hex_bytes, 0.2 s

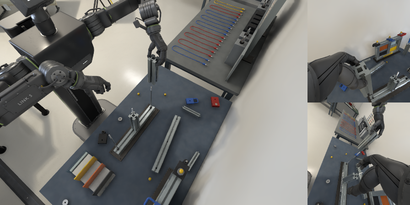R -220 573 391, 0 100 0, 90 0 44, 61, tips 13 2 105, 20 76 105, 5 76 105, -9 34 55, -18 33 50. L 15 530 527, -27 89 -38, -82 0 57, 33, tips 13 -15 104, 20 -61 105, 5 -61 105, -8 -35 47, -18 -35 43. Base. Camera 965, 2 86 51, 100 -2 0

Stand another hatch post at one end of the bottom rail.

7FD7FB8008008008003D48008008008008008008008008008008008008008008008B37E584E8027FC7D8C57800800800800800800800800800800800800800800800800800800
